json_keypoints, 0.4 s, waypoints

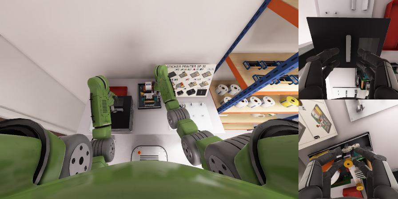R 571 -74 115, 1 -1 -100, -96 28 -1, 32, tips 18 -24 146, 18 24 146, -18 18 148, -18 -18 148. L 413 254 183, 0 0 -100, 100 0 0, 46, tips 18 31 147, 18 -31 146, -18 -31 147, -18 31 146. Base. Head 0 60. Camera 100 0 827, 50 0 -87, 0 -100 0
{"right": {"points": [569.9, -73.0, 234.8, 595.7, -80.9, 115.0, 545.7, -66.4, 114.6], "thumb": [18.4, -24.2, 146.3], "index": [18.4, 23.8, 146.4], "middle": [-18.4, 18.2, 148.1], "ring": [-18.4, -18.1, 148.4]}, "left": {"points": [412.9, 253.8, 302.9, 445.7, 253.8, 182.9, 380.0, 253.6, 182.9], "thumb": [18.5, 30.7, 146.6], "index": [18.4, -31.0, 146.3], "middle": [-18.4, -31.0, 146.8], "ring": [-18.4, 30.9, 146.4]}, "base": [0.0, 0.0, 0.000], "head": [0.002, 1.048]}

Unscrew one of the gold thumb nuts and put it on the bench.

{"right": {"points": [575.8, -72.5, 234.4, 601.7, -72.1, 114.4, 549.8, -74.2, 114.4], "thumb": [18.4, -23.5, 146.3], "index": [18.4, 23.7, 146.5], "middle": [-18.4, 10.3, 146.1], "ring": [-18.4, -5.3, 144.4]}, "left": {"points": [412.3, 254.2, 303.0, 445.4, 254.0, 183.1, 379.6, 253.8, 182.9], "thumb": [18.5, 30.9, 146.6], "index": [18.4, -31.9, 146.0], "middle": [-18.4, -31.7, 146.5], "ring": [-18.4, 31.2, 146.1]}, "base": [-0.4, 0.0, 0.000]}
